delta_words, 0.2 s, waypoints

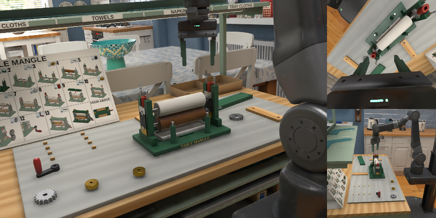R 94 168 923, -1 100 0, -99 -1 16, 73. Base. Camera 1184, -2 32 95, 100 7 0

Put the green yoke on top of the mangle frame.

R right 39 up 1 away 24 cw 10 tipright 1 open 6 B500500500
